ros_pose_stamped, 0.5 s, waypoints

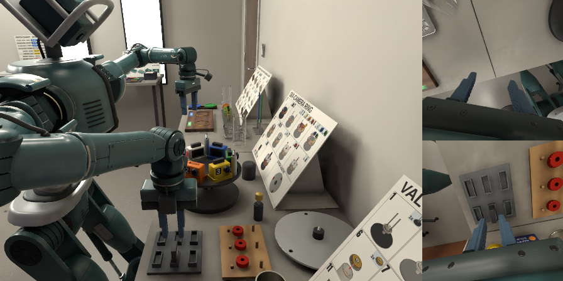R 339 -266 88, 0 0 -100, 100 0 0, 24. L 349 330 197, 0 0 -100, -51 -86 0, 62. Base. Camera 424 -774 505, 1 93 -37, 100 -2 -2
right_pose: {position: {x: 0.3395, y: -0.2665, z: 0.0882}, orientation: {x: -0.708, y: -0.706, z: -0.001, w: 0.002}}
right_gripper: {position: 0.0240}
left_pose: {position: {x: 0.3490, y: 0.3297, z: 0.1974}, orientation: {x: 0.965, y: -0.263, z: 0.001, w: 0.002}}
left_gripper: {position: 0.0622}
base: {forward: 0.0000, left: 0.0000, turn_left: 0.000}

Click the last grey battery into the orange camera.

right_pose: {position: {x: 0.3386, y: -0.2694, z: 0.0514}, orientation: {x: -0.708, y: -0.706, z: 0.000, w: 0.000}}
left_pose: {position: {x: 0.3491, y: 0.3298, z: 0.1973}, orientation: {x: 0.965, y: -0.263, z: 0.001, w: 0.001}}
base: {forward: -0.0002, left: -0.0001, turn_left: 0.000}
